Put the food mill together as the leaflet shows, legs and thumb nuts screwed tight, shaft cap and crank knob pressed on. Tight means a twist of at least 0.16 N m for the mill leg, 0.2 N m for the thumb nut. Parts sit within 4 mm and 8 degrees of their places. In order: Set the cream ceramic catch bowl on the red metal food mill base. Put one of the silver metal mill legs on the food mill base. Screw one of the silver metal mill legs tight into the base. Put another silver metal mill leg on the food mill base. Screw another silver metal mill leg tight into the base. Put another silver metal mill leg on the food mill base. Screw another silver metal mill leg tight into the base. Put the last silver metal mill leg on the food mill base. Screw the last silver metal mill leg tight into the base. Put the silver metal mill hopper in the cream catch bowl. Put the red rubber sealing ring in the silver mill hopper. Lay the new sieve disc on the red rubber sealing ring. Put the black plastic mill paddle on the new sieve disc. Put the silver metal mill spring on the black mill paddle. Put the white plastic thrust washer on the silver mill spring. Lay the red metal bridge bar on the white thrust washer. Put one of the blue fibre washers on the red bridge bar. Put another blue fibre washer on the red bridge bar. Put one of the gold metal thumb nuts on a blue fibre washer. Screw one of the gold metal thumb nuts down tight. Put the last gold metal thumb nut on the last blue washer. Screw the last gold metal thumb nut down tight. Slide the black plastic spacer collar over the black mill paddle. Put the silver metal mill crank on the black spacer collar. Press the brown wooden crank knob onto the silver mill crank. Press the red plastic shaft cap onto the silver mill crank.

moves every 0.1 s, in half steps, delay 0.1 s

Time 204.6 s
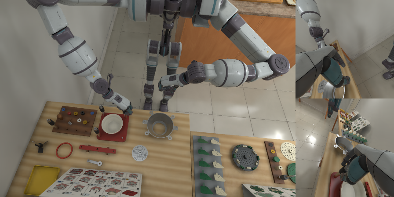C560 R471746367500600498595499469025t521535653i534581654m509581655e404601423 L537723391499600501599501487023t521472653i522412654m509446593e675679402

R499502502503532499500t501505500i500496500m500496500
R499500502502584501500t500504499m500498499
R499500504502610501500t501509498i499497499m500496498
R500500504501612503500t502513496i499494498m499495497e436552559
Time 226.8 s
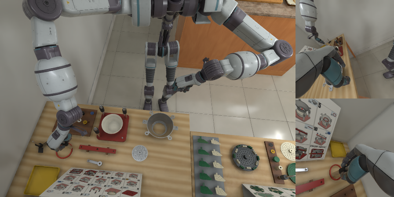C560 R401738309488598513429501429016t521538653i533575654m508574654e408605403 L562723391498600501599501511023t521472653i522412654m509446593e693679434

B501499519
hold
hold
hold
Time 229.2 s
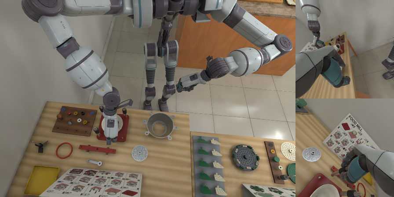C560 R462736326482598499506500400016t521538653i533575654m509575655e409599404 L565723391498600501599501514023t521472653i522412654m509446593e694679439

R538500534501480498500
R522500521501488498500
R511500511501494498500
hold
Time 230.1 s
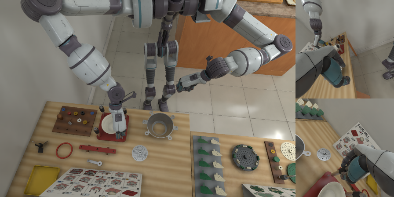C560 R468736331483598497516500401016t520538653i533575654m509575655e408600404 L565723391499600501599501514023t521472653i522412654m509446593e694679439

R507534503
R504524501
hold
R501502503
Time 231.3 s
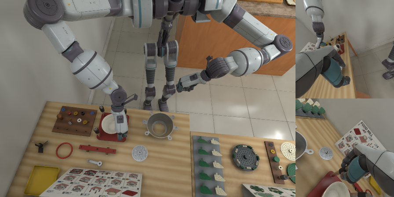C560 R469744332483598497516500401016t520538653i533575654m509575655e408606401 L565723391499600501599501514023t521472653i522412654m509446593e694679439

R500510500
R500510500
R502510501
R502510501
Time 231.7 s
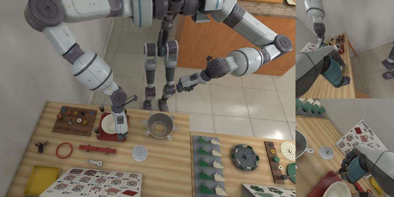C560 R469746332483598497516500401016t520538653i533575654m509575655e408608400 L565723391499600501599501514023t521472653i522412654m509446593e694679439

R500498500
R500498500
hold
hold
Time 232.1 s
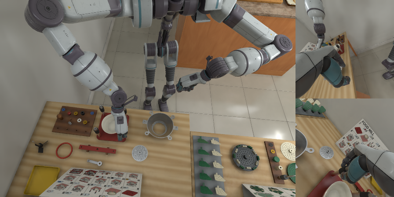C560 R469746332483598497516500401016t520538653i533574654m509575654e408608400 L565723391499600501599501514023t521472653i522412654m509446593e694679439

hold
hold
R501500498500542500500
R499500497500584500500e553508446
R500500496502608501500t501510497i499496498
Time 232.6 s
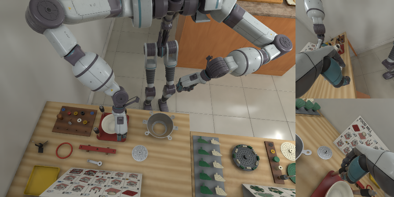C560 R469746332484599501490500401016t520538653i533575654m509575654e411609396 L564723392499600501599501514023t521472653i522412654m509446593e694679439

R500500496503612503500t500509498i499496499
R499500497503612503500i500497499m500494498
R499500497502612505500t501511497i500496499m500494497
R498502499502612505500
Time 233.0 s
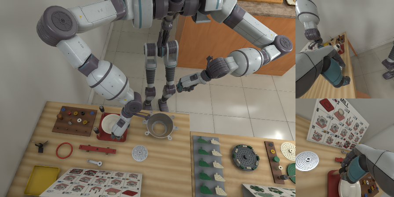C560 R469746331490599513424501435016t520538653i534575654m509575655e425612384 L565723391499600501599501514023t521472653i522412654m509446593e694679439

R498502499503612503500t501510497
R498500499503612503500t501509498
R498500499503612503500t501510497m500493497
R498500499504612501500t501511497i499495498m499492497
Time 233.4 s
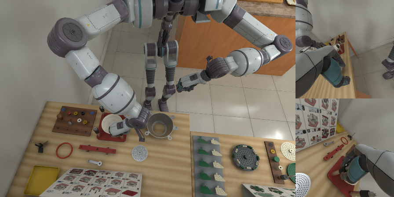C560 R469746331502599517400501507016t521538653i534575654m509576654e432619377 L565723391499600501599501514023t521472653i522412654m509446593e694679439

R500500500502604501500
R500500500502568501500
R502500501502528501500
hold
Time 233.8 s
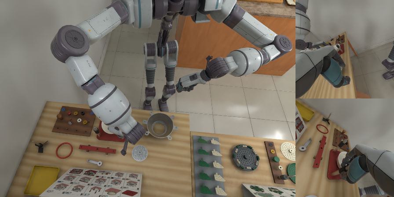C560 R468746331509599514415500553016t521539653i534575654m509576654e432623376 L564723391499600501599501514023t521472653i522412654m509446593e694679439

hold
hold
R500500500500504500500t500505499i499497499m500496498
R500500500500498500500t500499500i500499500m500499500e495506502
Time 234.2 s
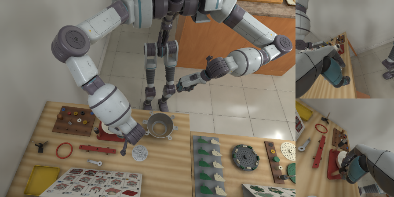C560 R468746331509598515416500554016t521539653i534576654m509576654e432623376 L565723391499600501599501514023t521472653i522412654m509446593e694679439

R500500500501454498500i500501500m500501500
R502500501499406497500t500499500
R506500500498378499500i500501500m500501500
R506500502498372499500t500499500i500501500m500501500
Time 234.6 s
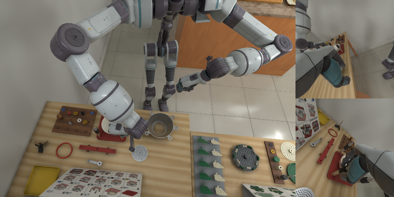C560 R469746331502598518400501506020t521537653i534577654m509577655e432619377 L565723391498600501599501514023t521472653i522412654m509446593e694679439

R504500501498370499500t500498500i500502500m500502500e466462532
R503500503496370499500t500499500i500502500m500502500
R502500505497372497500
R502500507497372497500m500502500
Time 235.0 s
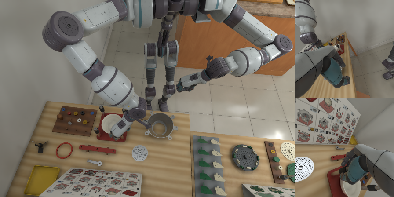C560 R469746331487598513433500426023t521536653i534579654m509579655e424612384 L565723391498600501599502514023t521472653i522412654m509446593e694679439

R502498507497372497500i500501500e409482580
R500498506498372495500
R498498506500376496500e415488587
R495500507498380495500e438486572
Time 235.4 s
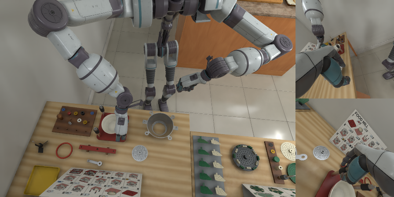C560 R469746332482598499513501401024t521535653i534580654m509581655e408608399 L565723391498600501599502514023t521472653i522412654m509446593e694679439

R496500505498382495500e460480553
R497498503500382496500
R494500504501410496500
R493500502501454496500
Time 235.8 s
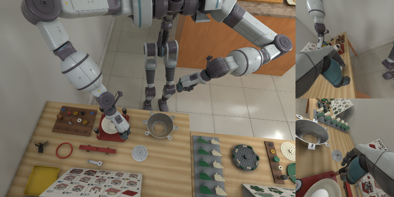C560 R469746332489598486578500437025t521535653i534580654m509581655e404605405 L565723392498600501599501514023t521472653i522412654m509446593e694679439

hold
hold
R500498500500500500500
Rt500501500i499499500m500497499
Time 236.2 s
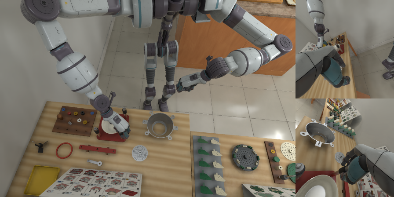C560 R469746332490599486581500441024t521535653i534580654m509581655e404605406 L565723391499600501599501514023t521472653i522412654m509446593e694679439

R499500497500498500500t500504500i499496500m500495499
R497502497500506500500m501495500
R500502496500546500500t500499500i500499500m500501500
R505500498502588501500t500503499m500501500
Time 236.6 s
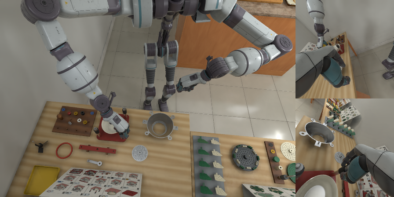C560 R469746332489599487575499433020t522537653i534578654m509577654e403605406 L565723391499600501599501514023t521472653i522412654m509446593e694679439

R506502500501612503500t501509498i499498499m500498499e505520481
R506500500500616504500t501514497i499495499m500495498e527526457
R505502498500620504500t502513497e548522437
R504500495500624504500t502512497i500494498m500495498e577514418
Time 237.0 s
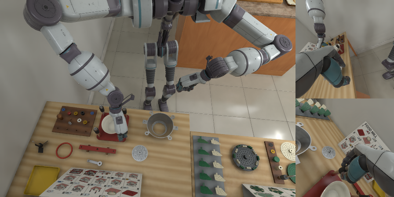C560 R469746332484599500505501400017t520539653i533577654m509576654e407610399 L565723392499600501599501514023t521472653i522412654m509446593e694679439

R504502495500628504500t503513497i499493498m500494498
R502502494500628504500
R501502496500628504500i499495499
R500502496502628505500
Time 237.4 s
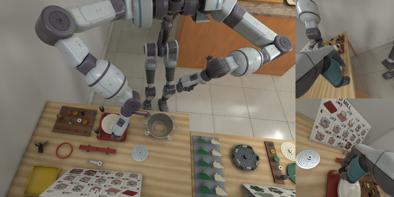C560 R469746332490599512426501432016t520539653i533576654m509575653e422614385 L565723391499600501599501514023t521472653i522412654m509446593e694679439

R498502495503628503500
R497502497503628503500
R495502496503630503500
R494502498504628501500t503511497m499496499
